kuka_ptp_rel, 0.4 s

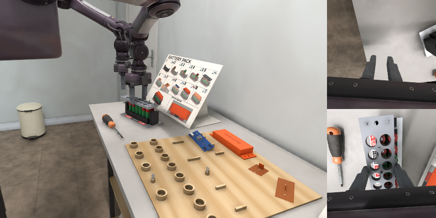R joints 89 -2 -111 72 -70 6 72, 480 50 96, -1 -1 -100, 100 5 -1, 54. L joints 99 39 -125 82 -62 10 -76, 542 270 104, 0 0 -100, -50 -87 0, 23. Torso joints 840. Base. Camera -64 -695 389, 64 69 -34, 74 -67 5

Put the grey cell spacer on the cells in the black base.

R: PTP_REL {A1 -0.94, A2 -1.49, A3 -1.00, A4 -4.54, A5 0.74, A6 1.02, A7 -2.62}
R: GRIP(43.6)
L: PTP_REL {A1 0.04, A2 0.06, A3 0.02, A4 0.14, A5 -0.02, A6 -0.07, A7 0.07}
